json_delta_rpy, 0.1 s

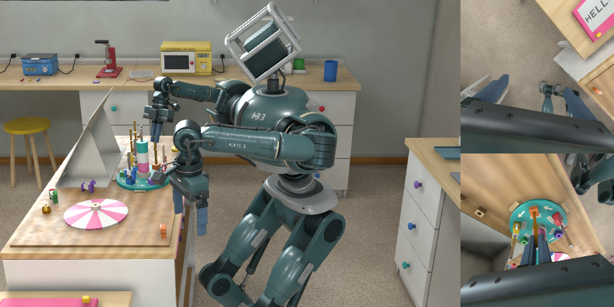R 247 -457 146, 29 17 -94, -51 86 0, 6. L 500 344 255, 0 0 -100, 0 -100 0, 110. Base. Camera 1003 1372 887, -47 -80 -38, -86 51 0

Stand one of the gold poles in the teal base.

{"right": {"position": {"x": -0.1, "y": -0.4, "z": -2.9}, "grip": 0.00}}
